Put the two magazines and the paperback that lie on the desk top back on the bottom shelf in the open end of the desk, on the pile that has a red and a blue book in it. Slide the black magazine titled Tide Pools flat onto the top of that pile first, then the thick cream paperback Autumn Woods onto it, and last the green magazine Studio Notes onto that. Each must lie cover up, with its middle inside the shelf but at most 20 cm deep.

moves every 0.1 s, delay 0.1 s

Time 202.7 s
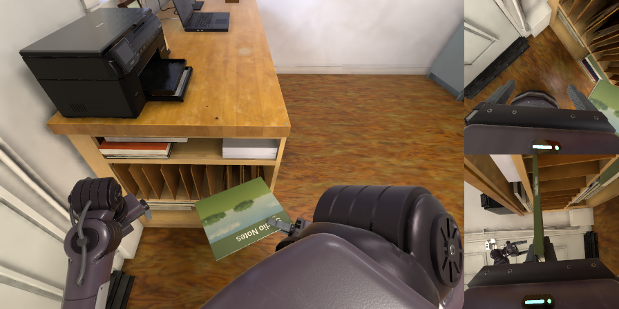C546 R528667331408501539502600500010e583608253 L428640312488598512572501569110e440622223 E456546

R499514499e500518500 L500515499e500517501
R500517499e500520502 L500519499e500519500
R500521499501500503500e500522504 L500524499e500521499
R500523500e500523506 L500526499e501522499
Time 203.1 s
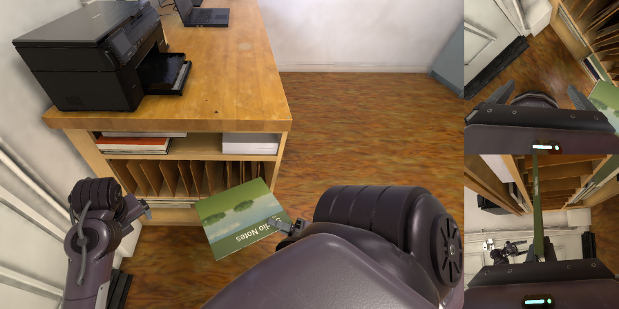C546 R528667331408501539501600500010e583609253 L428640312488598512572501569110e440623223 E456546

R500523500e500523504 L500524499e501522499
R500521499e500522502 L500522499e500522500
R499519499e500522501 L500521499e500521500
R499518499e499522501 L500520499e500521501
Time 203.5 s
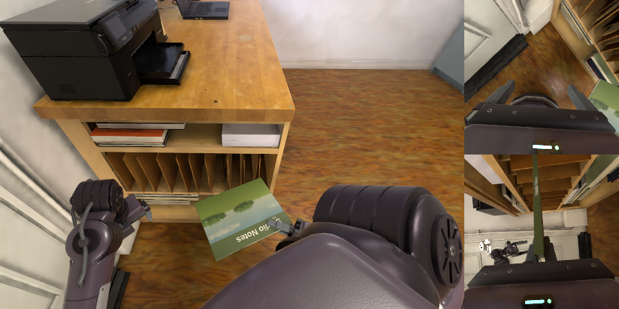C546 R528668331408501539501600500010e583609254 L428641312488598512572501569110e440623222 E456546

R500518500e499522501 L500520499e500521501
R500519500e500522501 L500521499e500521501
R500519499e500522501 L500521499e500521500
R500519499e500522501 L500521499e500521500
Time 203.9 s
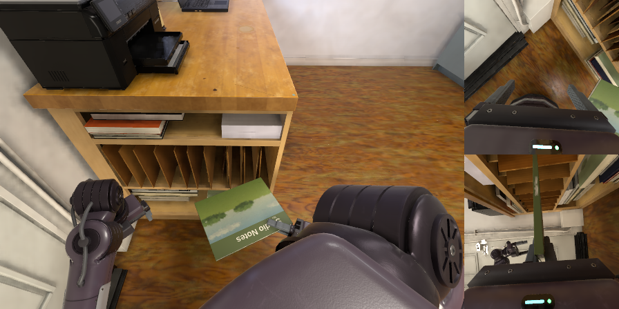C546 R528668331408501539501600500010e583609254 L428641312488598512572501569110e440623222 E456546

R500519500e500522501 L500521499e500521501
R499520500e500523502 L500522499e500521500
R499519499e499522501 L500521499e500521501
R500519499e499522501 L500521499e500521500
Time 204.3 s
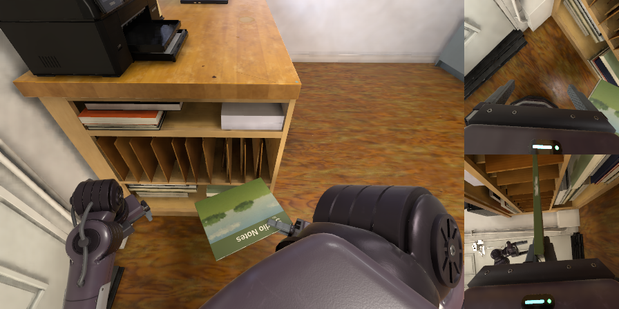C546 R528668331408501539501600500010e583609254 L428641312488598512572501569110e440623222 E456546

R500519499e500522501 L500521499e500521501
R500520500e500522502 L500521499e500521501
R499519500e500522501 L500521500e500521501
R499519500e499522501 L500521500e500521501
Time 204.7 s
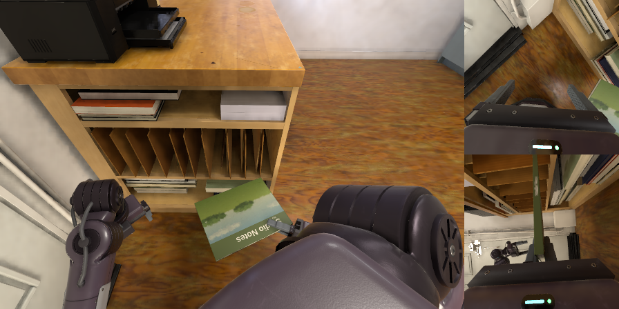C546 R528668331408501539501600500010e583609254 L428641312488598512572501569110e440623223 E456546

R500517499e499522499 L500519499e500521501
R500514499e499521497 L500515499e500521502
R500509499e500515497 L500510499e500515502
R500504500e500507502 L500506499
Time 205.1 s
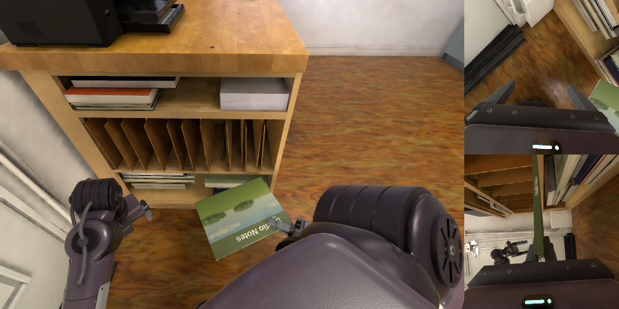C546 R528666331408501539501600500010e583608252 L428639312488598512572501569110e440622223 E456546

Re500502503
hold
R499498499
hold
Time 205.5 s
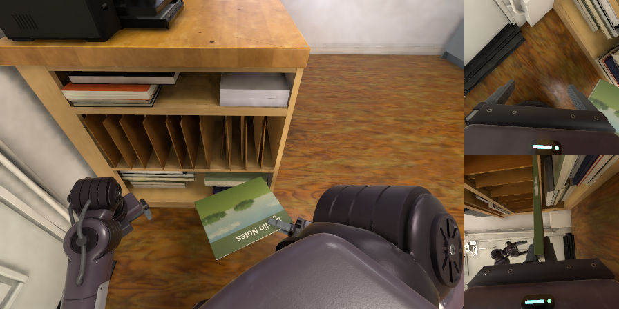C546 R528666331408501539501600500010e583607253 L428639312488598512572501569110e440622223 E456546

hold
R490511506501504502500
R481524513501509502500
R481523522501512502500
R487515530501512502500
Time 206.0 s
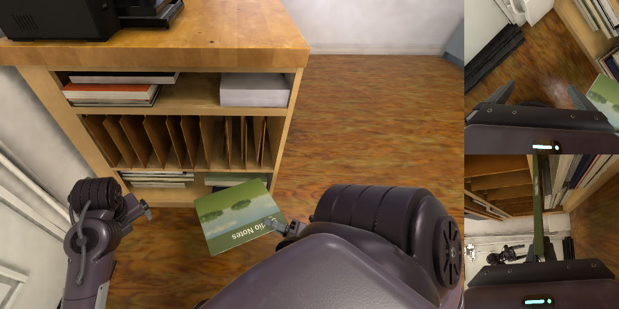C546 R523674335412501547501600500010e576613253 L428639312488598512572501569110e440622223 E456546

R491508537501511503500
R494503541502511502500
R496501543502512502500
R496501542502511502500
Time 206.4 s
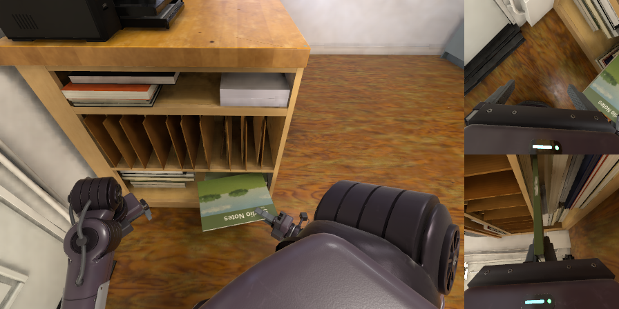C546 R519678355424501564501600499010e566620257 L428639312488598512572501569110e440622223 E456546

R497501540502509502500e480511519
R498501538502508502500e483508522
R499502535502506502500e488505525
R499503532502504502500e492503529
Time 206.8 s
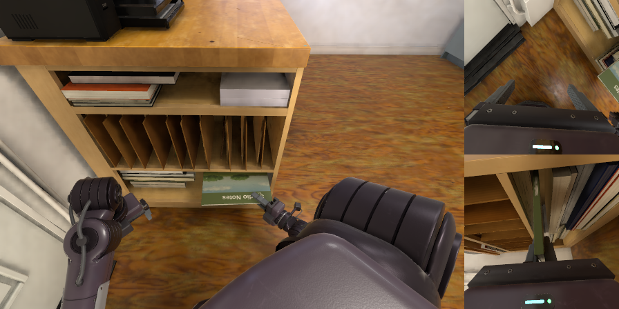C546 R519680372432500574500600499010e559624266 L428639312488598512572501569110e440622223 E456546

R499505528e495501531
R500506524e497499532
R500507517502500501500e499497529
R500506510e498496522
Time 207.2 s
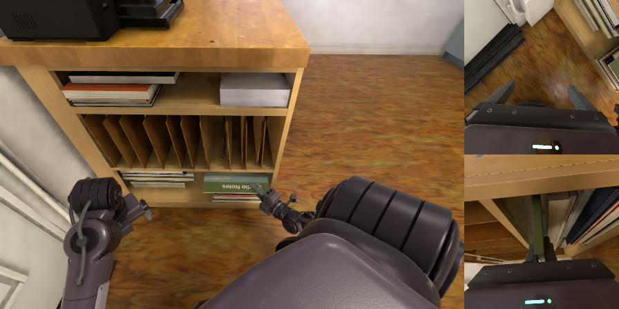C546 R519684382434500575500600500010e558624279 L428639312488598512572501569110e440622223 E456546

R500502504e498497513
Re499499505
hold
hold
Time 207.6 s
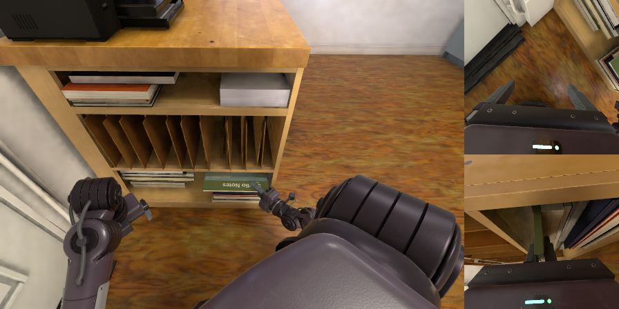C546 R519686384434500575500600500010e558624282 L428639312488598512572501569110e440622223 E456546

R500498499501500500500
hold
R500499499500500499534
hold
hold
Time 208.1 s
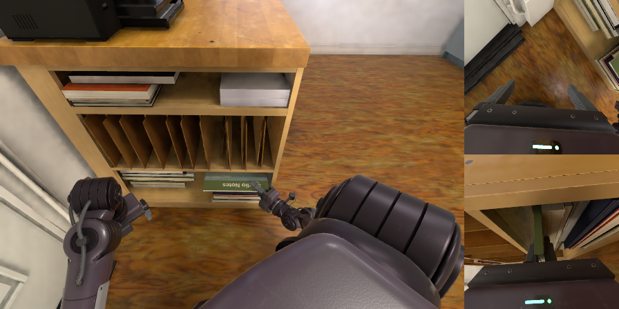C546 R519685384434500575500600500018e558624281 L428639312488598512572501569110e440622223 E456546

hold
hold
hold
R501499490
